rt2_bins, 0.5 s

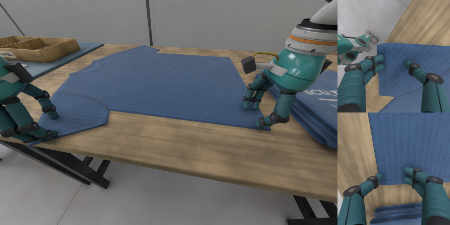R 452 -99 20, 1 0 -100, 98 21 1, 44, tips 0 -32 145, 12 30 146, -12 30 146. L 234 354 19, 1 0 -100, 71 70 0, 44, tips 0 32 146, 12 -30 147, -12 -30 147. Base. Head 22 45. Camera 184 30 223, 66 27 -71, 37 -93 0

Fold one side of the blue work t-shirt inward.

0 129 128 125 128 128 128 164 128 128 128 128 129 129 128 128 128 128 128 125 128 128 128 163 128 128 128 128 127 128 128 128 128 128 128 128 128 128
